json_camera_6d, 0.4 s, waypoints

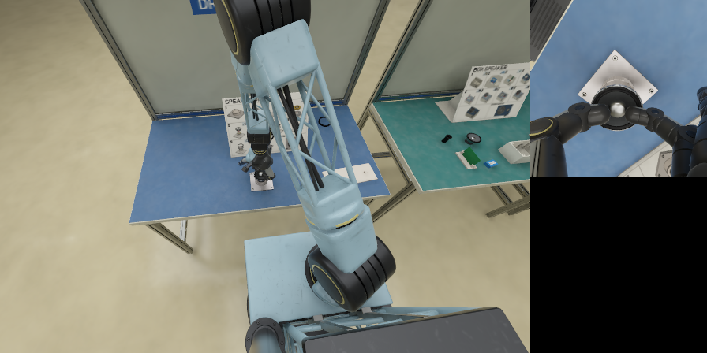R -20 -14 1000, 0 52 85, -71 -60 37, 18, tips 0 -23 158, 30 111 168, 0 18 160, -30 111 168. Base. Camera 916, 0 -52 -85
{"arm": {"position": [-0.020, -0.014, 1.000], "rotation": [-0.702, 0.608, -0.371, -0.712, -0.597, 0.369], "gripper": 0.018, "thumb": [0.000, -0.023, 0.158], "index": [0.030, 0.111, 0.168], "middle": [0.000, 0.018, 0.160], "ring": [-0.030, 0.111, 0.168]}, "base": [0.000, 0.000, 0.000]}

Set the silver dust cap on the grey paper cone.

{"arm": {"position": [-0.020, -0.015, 0.998], "rotation": [-0.702, 0.607, -0.373, -0.712, -0.596, 0.372], "gripper": 0.027, "thumb": [0.000, -0.027, 0.158], "index": [0.030, 0.111, 0.167], "middle": [0.000, 0.023, 0.160], "ring": [-0.030, 0.111, 0.168]}, "base": [0.000, 0.000, 0.000]}
